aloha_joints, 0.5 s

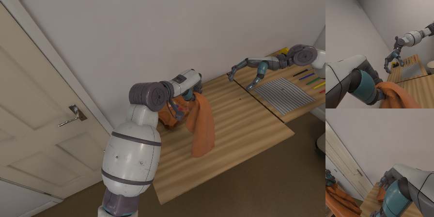R joints 88 50 -61 105 103 -38 42, 723 -20 1167, -26 84 -48, 95 31 4, 75, tips 21 10 154, 30 105 155, 6 106 154. L joints 86 65 -41 110 111 -58 -24, 676 229 1254, 21 -38 -90, -43 79 -43, 0, tips 23 -43 154, 30 -63 155, 11 -60 154. Torso joints 480. Base. Camera 264 429 1734, 64 -9 -77, -32 -93 -16
[1.505, 1.143, -0.716, 1.919, 1.935, -1.013, -0.414, 0.00, 0.023, -0.043, 0.154, 0.030, -0.063, 0.155, 0.011, -0.060, 0.154, 1.529, 0.872, -1.057, 1.837, 1.806, -0.668, 0.732, 0.63, 0.021, 0.010, 0.154, 0.030, 0.105, 0.155, 0.006, 0.106, 0.154, 0.480, 0.000, 0.000, 0.000]

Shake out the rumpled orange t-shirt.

[1.497, 1.113, -0.717, 1.873, 1.996, -1.061, -0.515, 0.00, 0.026, -0.084, 0.136, 0.028, -0.035, 0.142, 0.007, -0.049, 0.148, 1.516, 0.841, -1.040, 1.793, 1.875, -0.680, 0.709, 0.63, 0.022, 0.010, 0.153, 0.030, 0.105, 0.155, 0.006, 0.106, 0.154, 0.480, 0.000, 0.000, 0.000]
